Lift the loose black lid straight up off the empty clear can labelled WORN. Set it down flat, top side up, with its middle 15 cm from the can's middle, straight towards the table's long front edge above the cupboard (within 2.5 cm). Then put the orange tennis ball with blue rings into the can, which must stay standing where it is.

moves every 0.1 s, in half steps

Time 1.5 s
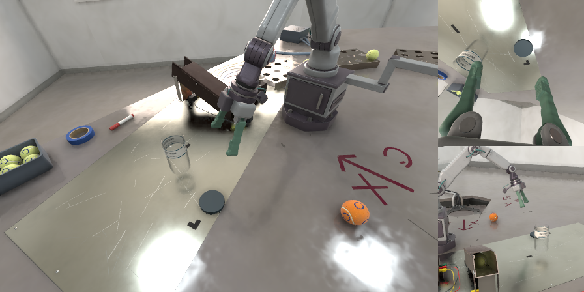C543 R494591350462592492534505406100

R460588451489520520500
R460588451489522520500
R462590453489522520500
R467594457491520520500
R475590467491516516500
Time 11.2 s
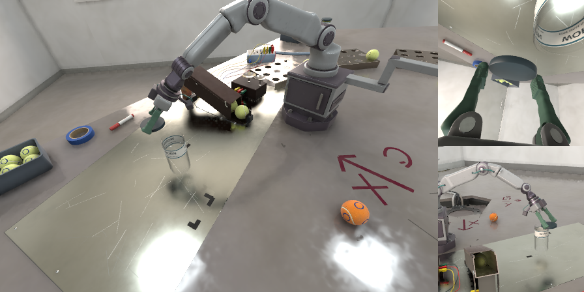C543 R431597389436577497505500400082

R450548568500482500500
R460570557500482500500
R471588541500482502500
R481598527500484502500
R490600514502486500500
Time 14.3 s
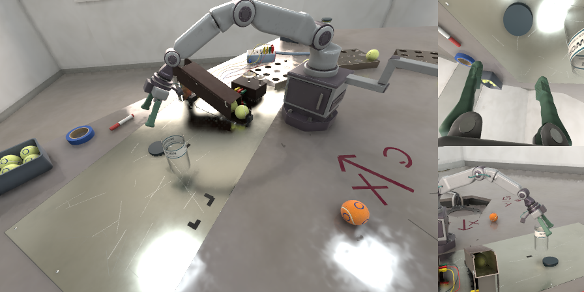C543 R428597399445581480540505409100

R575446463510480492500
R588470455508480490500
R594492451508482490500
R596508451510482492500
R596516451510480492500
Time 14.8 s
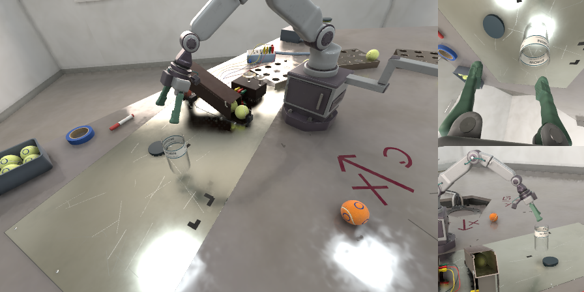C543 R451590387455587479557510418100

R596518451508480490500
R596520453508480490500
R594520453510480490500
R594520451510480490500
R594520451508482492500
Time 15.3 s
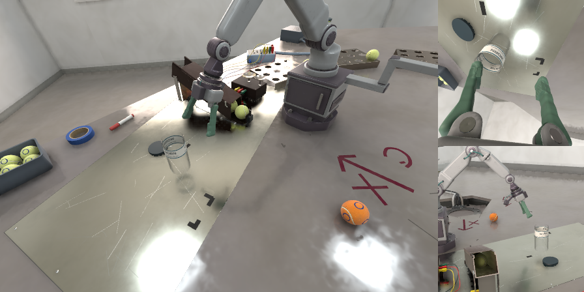C543 R477595374466592480572511431100

R596520453508482492500
R596518453508480490500
R594518453508480490500
R594520453510480490500
R594520453510480492500
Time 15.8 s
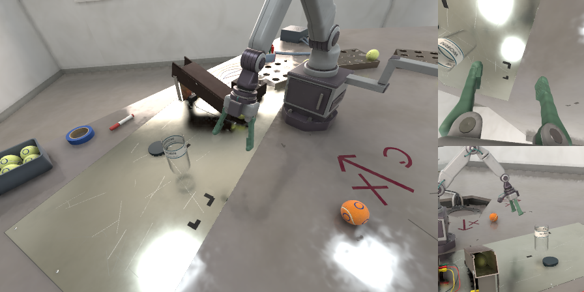C543 R504600361476596483584511447100

R594518453508482492500
R594518455508482490500
R596518455508480490500
R594518453508480490500
R594518453508480492500
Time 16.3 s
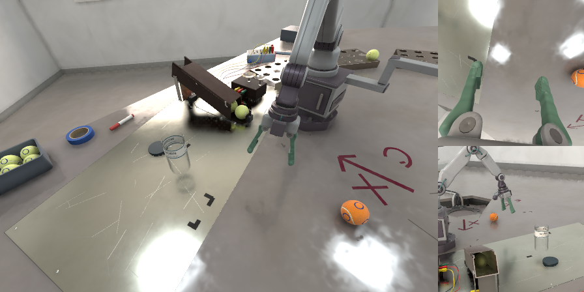C543 R530605348486598488593509464100

R594520453508480492500
R594520453508482490500
R594518453508482490500
R594516453508480492500
R594518455508482492500
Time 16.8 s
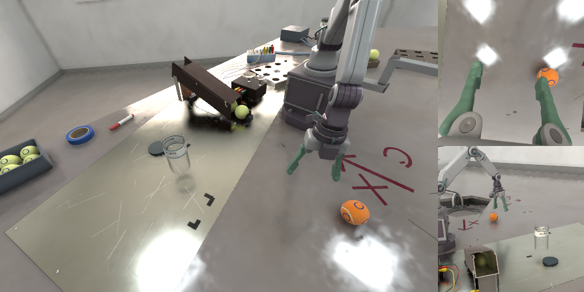C543 R556610334495600495598504482100

R592518455508484492500
R590518455506488494500
R586518455502492494500
R573520463500494496500
R557522472500496498500
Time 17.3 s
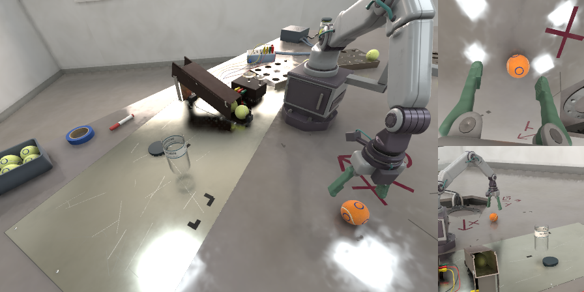C543 R580615323500600500600500493100

R533526483
R512530492
R504520496
hold
hold
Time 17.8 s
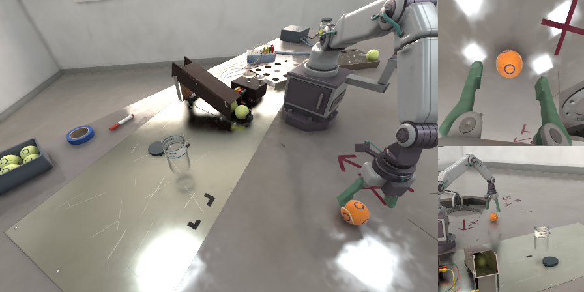C543 R585621320500600500600500494100

hold
R498520500
R498540498
R498554498
R498558498
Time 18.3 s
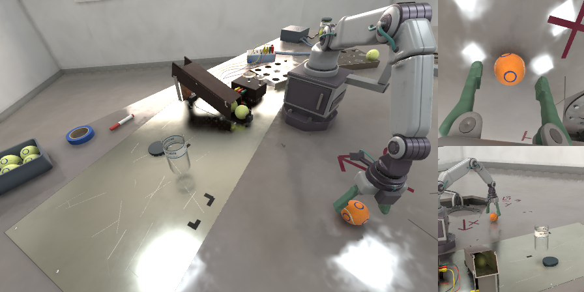C543 R584630320500600500600500493100

R498550498500500500500
R498534498
R500516500
hold
R500500500
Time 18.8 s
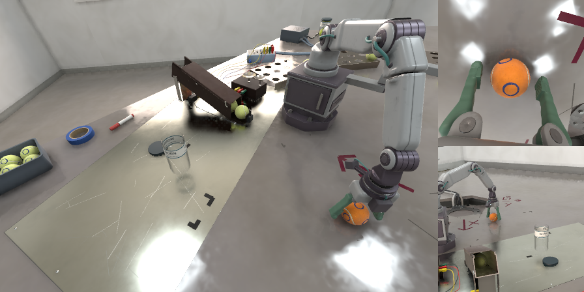C543 R584636320500600500600500493100

R500500500500500500460
R500500500500500500460
R500500500500500500460
R500500500500500500475
hold
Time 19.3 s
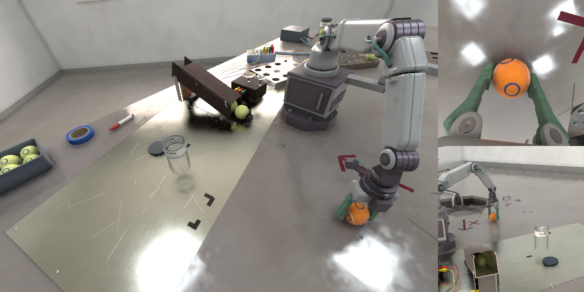C543 R584636320500600500600500493060

hold
R500500500500500500492
hold
hold
hold
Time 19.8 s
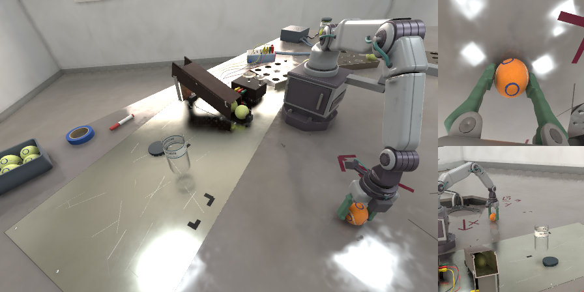C543 R584636320500600500600500493054

R500498500500500500490
R500496500
R498478500500500500505
R492458502
R474448509500504500500
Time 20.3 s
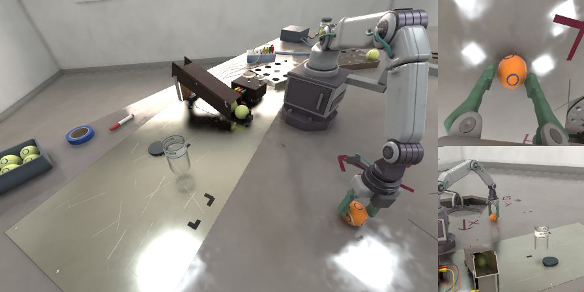C543 R583630320500600499600500493057

R451452520498508502496
R502502500500500500500
hold
hold
R498506500
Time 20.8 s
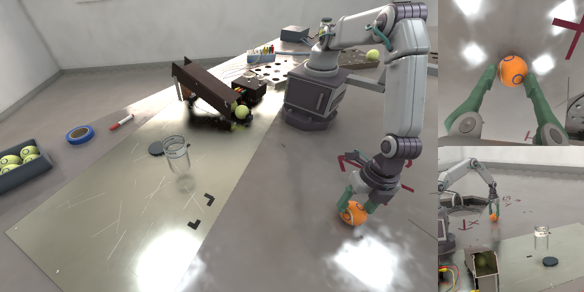C543 R581629320500600499600500492053

hold
hold
R502502500500500500540
R502502500500500500540
R500500500500500500540
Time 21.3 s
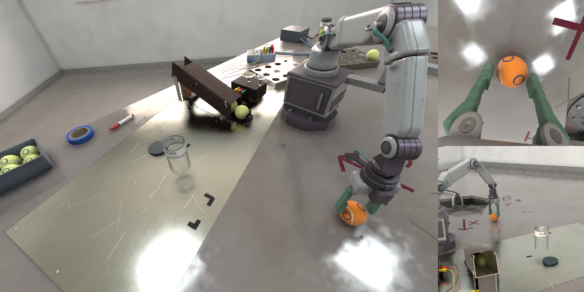C543 R582629320500600499600500492072

R500500500500500500536
hold
R500500500
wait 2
R502518496500498500500
R506534494
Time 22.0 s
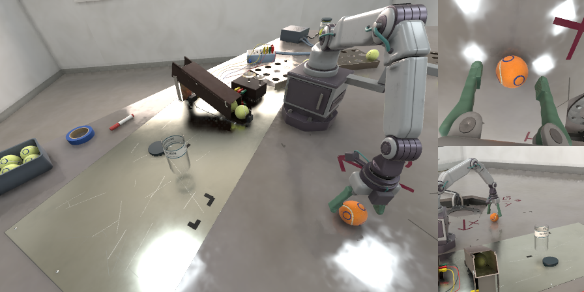C543 R582629320500600499600500492100

R506536496502498502500
R502528498
R500516500500500500500
hold
hold
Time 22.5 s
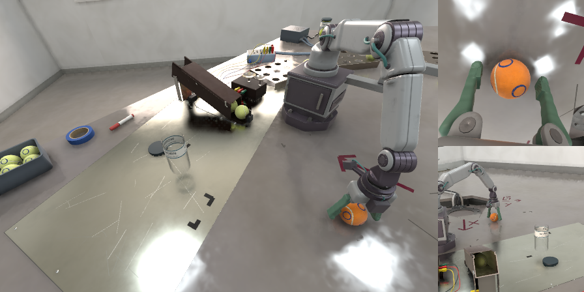C543 R582636319500600500600500494100

R500500500500500500460
R500500500500500500460
R500500500500500500460
R500500500500500500467
hold
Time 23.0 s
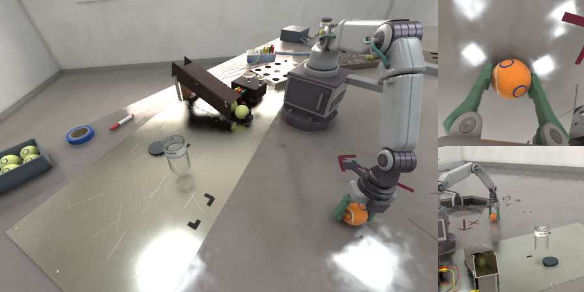C543 R582636319500600500600500494062

hold
hold
hold
R500500500500500500493
hold
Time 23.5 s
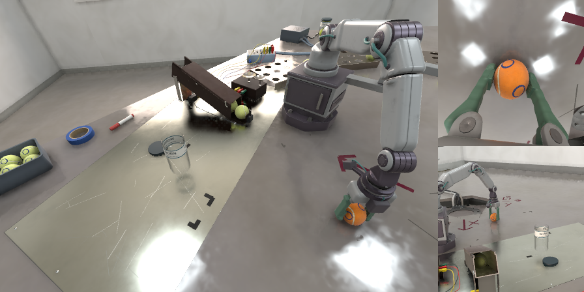C543 R582637319500600500600500494054

hold
R498478500
R492456504
R474448511498504500509
R453450520498508500500
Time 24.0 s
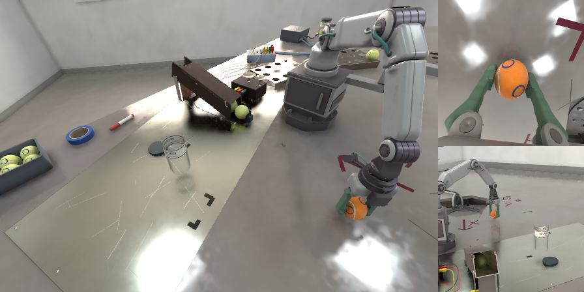C543 R580629321500600499600500492051

R429460530498512502500
R411470537496516504500
R405476539496520504500
R405476539496524506500
R405476541494524506508
